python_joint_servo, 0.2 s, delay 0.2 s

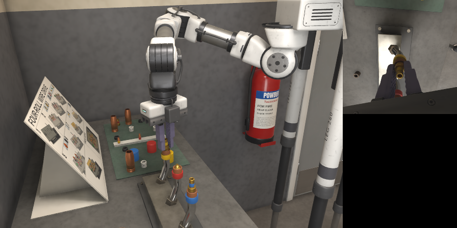R joints 26 108 -91 119 -75 81 143, 589 238 150, 0 0 -100, -79 -62 0, 16. Torso joints 659. Base. Camera 534 868 494, 5 -92 -38, -100 -5 -3
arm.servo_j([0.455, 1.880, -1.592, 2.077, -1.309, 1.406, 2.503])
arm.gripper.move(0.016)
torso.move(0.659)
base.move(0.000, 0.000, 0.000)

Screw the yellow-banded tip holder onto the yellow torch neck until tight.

arm.servo_j([0.453, 1.910, -1.610, 2.075, -1.287, 1.379, 2.876])
arm.gripper.move(0.031)
